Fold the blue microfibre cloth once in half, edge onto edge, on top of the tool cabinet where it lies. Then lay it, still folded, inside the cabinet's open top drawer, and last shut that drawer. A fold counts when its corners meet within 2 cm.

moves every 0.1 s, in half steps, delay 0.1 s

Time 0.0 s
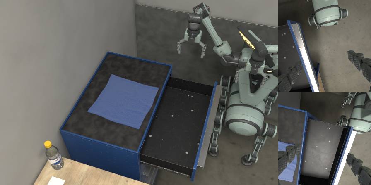C549 R557787567500600500594500467116e578766639 L630800521500600500594500467116e712757533

hold
R500494500 L500494500
R500480500e501482498 L500480500e500482500
R500466500e500464500 L500464500e500464500
R500458500e499458502 L500458500e500456500
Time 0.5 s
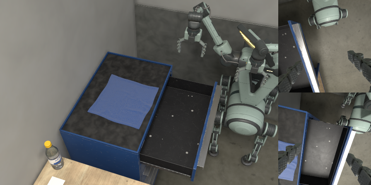C549 R557784567500600500594500467116e579764639 L630797521500600500594500467116e712756533

R500464500e499462504 L500466500e503460499
R500478500e499474502 L500480500e503472499
hold
L500498500
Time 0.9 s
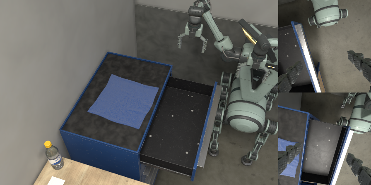C549 R557777567500600500595500467116e579756639 L630791521500600500594500467116e712747533

hold
hold
hold
L498508499502500505496
L497518501505500510486
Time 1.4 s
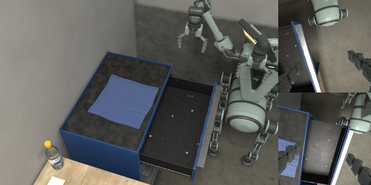C549 R557777567500600500594500467116e579756639 L630791521500600500594500467116e712747533

L496530500506500519500
L493540502509500527475
L493546502511500532500
L493548502511500532476e567522465
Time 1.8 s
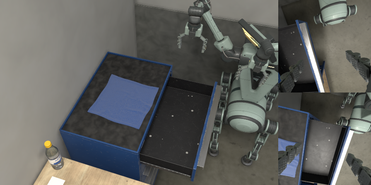C549 R557777567500600500594500467116e579756639 L629797521486599505593515468103e721749527

L492550503511500532500e563524468
L490550503511500532485e560532465
L491550501511500532500e557538462
L493550502511500532483e553542462
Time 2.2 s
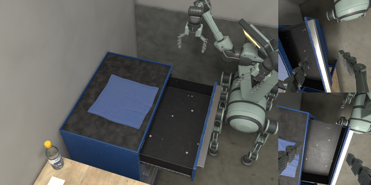C549 R557777567500600500594500467116e579756639 L627808522462592513587540470074e735755519

L492550503511500532500e550544463
L490552503511500532483e545550461
L490552503511500532500e540554462
L490552503511500532484e536560462
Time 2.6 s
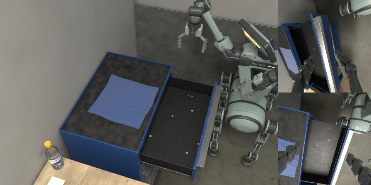C549 R557777567500600500594500467116e579756639 L625820522440578520573563475052e746765511

L490552503511500532500e530564460
L490552503511500532483e526572459
L490552503511500532500e522582459
L490554503511500532483e518594458
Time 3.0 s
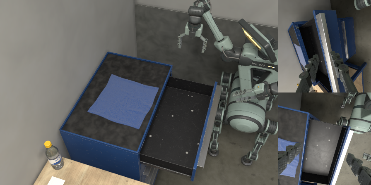C549 R557777567500600500594500467116e579756639 L622832523423558527555581481031e753779502

L490554503510500531500
L489552502510500531480
L488550504510502530500
L490548505511502528500
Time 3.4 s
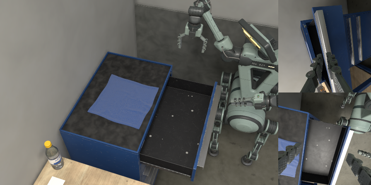C549 R557777567500600500594500467116e579756639 L620844524412535530533594488008e756804493

L493538502509500522500
R500500500 L496524500505498515500
L497512501
hold
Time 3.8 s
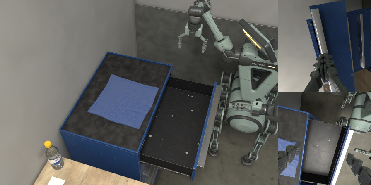C549 R557777567500600500594500467116e579756639 L618852524407518532517598494000e759832492

hold
hold
R498500499
R493502495499500502500
R486506492497502503500
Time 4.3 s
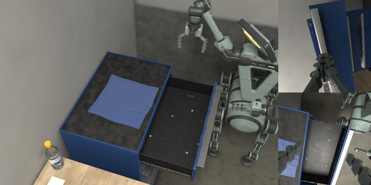C549 R557777567500600500594500467116e578756639 L618852525407517532517598494000e759833492

R480508490493502506500e501502503
R471510485493502508500e503500503
R464512482492502510500e501500503
R455514479489504513500e499502504
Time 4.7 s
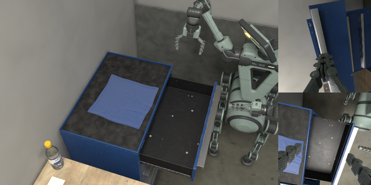C549 R552779564496600496594503466116e578756639 L618852525407518532517598494000e759833492

R446516478487504517500e499504504
R438516477488502519500e499502504
R430514476488502521500e500502504
R421514477486500525500e500504506
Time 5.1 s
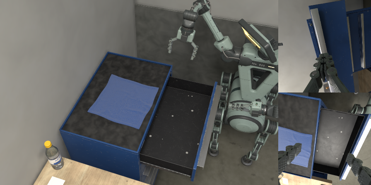C549 R540783559484598488592510463116e578757640 L618852525407518532517598494000e759833492

R414514478487498529500e499504508
R407510480486498531500e499504508
R402506482487498534500e501504509
R398504487490494539500e501504509
